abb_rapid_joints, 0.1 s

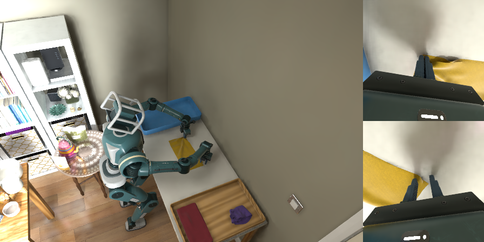R joints 81 15 -103 51 -87 73 -10, 594 -135 782, 0 0 -100, 73 -69 1, 30. L joints 76 26 -92 69 -99 77 45, 552 157 780, 0 -1 -100, 2 -100 1, 2. Torso joints 355. Base. Camera -37 -1085 2451, 27 62 -73, 93 -36 4
T_ROB_R: MoveAbsJ [81.0,14.6,-103.0,50.6,-87.5,72.6,-9.9], vmax, fine, tool0;
T_ROB_R: g_MoveTo 30.4;
T_ROB_L: MoveAbsJ [75.6,25.8,-92.5,68.5,-98.8,77.0,45.2], vmax, fine, tool0;
T_ROB_L: g_MoveTo 1.7;
Set_torso [354.7];
Set_base [0.0,0.0,0.0];

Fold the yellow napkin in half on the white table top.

T_ROB_R: MoveAbsJ [80.3,14.0,-102.7,48.9,-87.0,72.7,-11.0], vmax, fine, tool0;
T_ROB_L: g_MoveTo 0.0;
Set_base [0.0,-0.1,0.0];
